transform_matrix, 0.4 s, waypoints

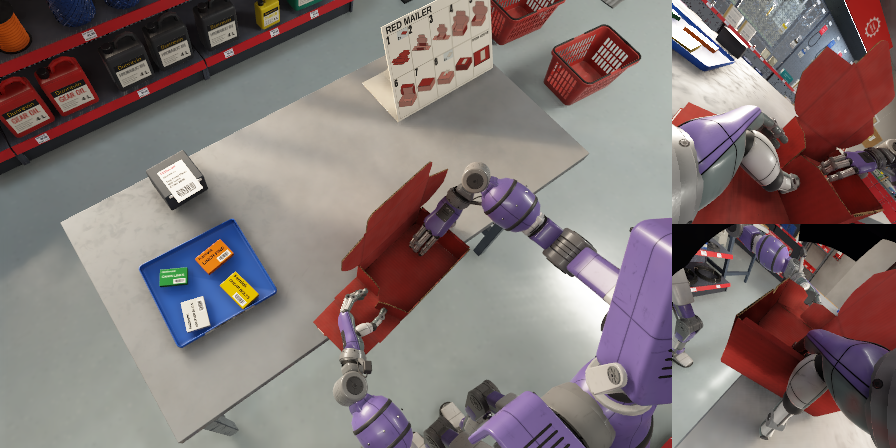R 515 -113 15, 0 4 -100, -15 99 4, 96, tips 15 -12 123, 21 104 125, 4 106 125, -12 107 122. L 459 149 45, 17 -97 -17, -98 -17 0, 52, tips 15 -14 125, 21 -81 126, 4 -81 125, -12 -81 122. Base. Camera 266 486 1235, 32 -29 -90, -58 -81 6
right matrix: -0.988 -0.152 0.004 0.515 -0.152 0.988 0.039 -0.113 -0.010 0.038 -0.999 0.015; gripper: 0.096; thumb: 0.015 -0.012 0.123; index: 0.021 0.104 0.125; middle: 0.004 0.106 0.125; ring: -0.012 0.107 0.122
left matrix: 0.032 -0.985 0.171 0.459 -0.168 -0.174 -0.970 0.149 0.985 0.002 -0.171 0.045; gripper: 0.052; thumb: 0.015 -0.014 0.125; index: 0.021 -0.081 0.126; middle: 0.004 -0.081 0.125; ring: -0.012 -0.081 0.122
base: 0.000 0.000 0.000

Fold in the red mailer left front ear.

right matrix: -0.989 -0.149 -0.004 0.515 -0.149 0.989 0.001 -0.113 0.004 0.001 -1.000 0.005; thumb: 0.015 -0.013 0.123; index: 0.021 0.106 0.125; middle: 0.002 0.107 0.126; ring: -0.012 0.106 0.122
left matrix: 0.033 -0.985 0.172 0.466 -0.167 -0.175 -0.970 0.139 0.985 0.003 -0.170 0.043; gripper: 0.050; thumb: 0.016 -0.016 0.124; middle: 0.004 -0.080 0.125
